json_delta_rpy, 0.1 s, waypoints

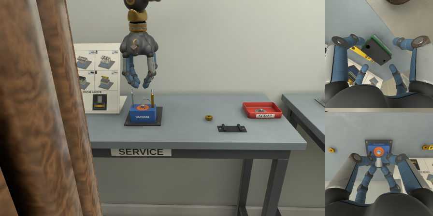R 641 -214 162, 0 0 -100, 80 61 0, 27, tips 0 -24 179, 23 0 178, 0 23 179, -23 0 179. L 613 146 68, 0 0 -100, -99 12 0, 112, tips 0 66 179, 66 0 179, 0 -66 179, -66 0 179. Base. Camera -231 -221 465, 90 -7 -43, -9 -100 -2

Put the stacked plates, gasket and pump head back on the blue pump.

{"right": {"position": {"x": 0.4, "y": -0.1, "z": -0.5}, "rotation": {"roll": 0.0, "pitch": 0.0, "yaw": 0.1}, "grip": 0.13, "thumb": {"thumb_x": 0.0, "thumb_y": 0.3, "thumb_z": -0.2}, "index": {"index_x": -0.4, "index_y": 0.6, "index_z": -0.4}, "middle": {"middle_x": -0.4, "middle_y": 0.2, "middle_z": 0.2}, "ring": {"ring_x": 0.8, "ring_y": -1.1, "ring_z": -1.0}}, "left": {"position": {"x": 2.4, "y": -2.9, "z": 0.3}, "rotation": {"roll": 0.1, "pitch": -0.3, "yaw": -0.8}, "grip": 0.58, "thumb": {"thumb_x": 0.0, "thumb_y": -0.4, "thumb_z": 0.3}, "index": {"index_x": -0.4, "index_y": 0.0, "index_z": 0.0}, "middle": {"middle_x": 0.1, "middle_y": -0.6, "middle_z": -0.3}, "ring": {"ring_x": 0.3, "ring_y": 0.0, "ring_z": 0.0}}, "base": {"forward": -0.1, "left": -0.4, "turn_left": 0.0}}
